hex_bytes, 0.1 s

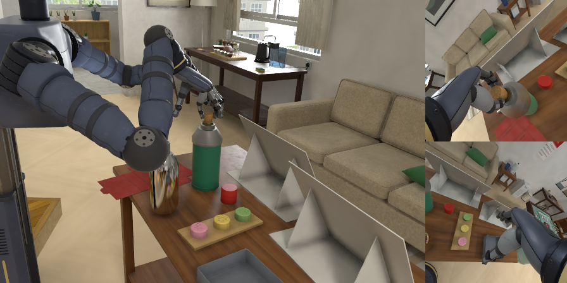R -28 321 988, 0 100 0, 98 0 20, 96, tips 15 -12 123, 21 106 124, 4 106 125, -13 107 122, -28 104 102. L 5 448 1359, 0 100 0, -93 0 -37, 31, tips 15 -23 124, 24 -69 125, 6 -69 125, -10 -40 62, -21 -40 56. Camera 749, 2 38 93, 100 -5 0

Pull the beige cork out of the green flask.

8008008008008008000008008008008008008008008008008008008008008008007E27FB75B7FD7F4839D608008008008008008008008008008018007F17F88067F0
